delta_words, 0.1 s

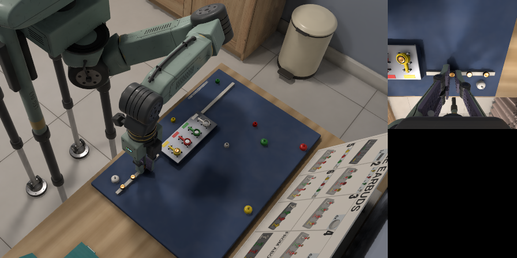R -50 970 560, 0 100 0, -63 0 -78, 10. Base. Camera 1006, 6 82 57, 100 -8 0

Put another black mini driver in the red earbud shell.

R up 7 tipaway 0 close 2
